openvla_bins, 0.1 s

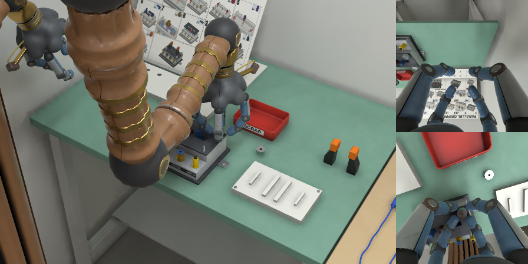R 57 -9 1562, 0 75 66, -12 66 -75, 32, tips 0 -26 179, 26 0 179, 0 26 179, -25 0 179. L -336 -181 1542, 26 41 87, -94 33 12, 50, tips 0 35 179, 35 0 179, 0 -35 179, -34 0 179. Base. Camera 1102, 0 -75 -66

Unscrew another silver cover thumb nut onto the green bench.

128 128 128 128 128 128 41 128 128 128 128 128 128 128 128 128 128 128 128 128 128 128 128 128 128 64 128 128 128 128 128 128 128 128 128 128 128 128 128 128 128
